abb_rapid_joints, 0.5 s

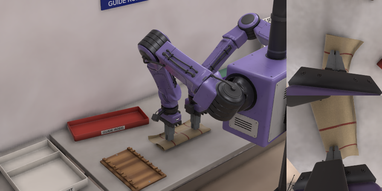R joints 101 19 53 106 -71 -65 19, 410 -47 834, 0 0 -100, 99 -14 0, 5. L joints 118 9 31 107 -55 -40 -18, 431 96 833, 0 0 -100, 99 -14 0, 4. Torso joints 782. Base. Camera -582 1209 1815, 64 -61 -46, -70 -72 -2
T_ROB_R: MoveAbsJ [100.6,18.9,53.2,106.2,-71.3,-64.8,19.3], vmax, fine, tool0;
T_ROB_R: g_MoveTo 5.3;
T_ROB_L: MoveAbsJ [117.9,8.7,31.1,106.9,-55.3,-40.1,-17.7], vmax, fine, tool0;
T_ROB_L: g_MoveTo 4.0;
Set_torso [782.3];
Set_base [0.0,0.0,0.0];

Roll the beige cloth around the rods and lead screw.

T_ROB_R: MoveAbsJ [99.7,18.8,53.7,101.7,-69.1,-65.3,14.9], vmax, fine, tool0;
T_ROB_R: g_MoveTo 29.1;
T_ROB_L: MoveAbsJ [115.2,9.6,33.0,101.7,-53.0,-43.8,-20.5], vmax, fine, tool0;
T_ROB_L: g_MoveTo 28.6;
Set_torso [780.8];
Set_base [0.1,0.0,0.0];
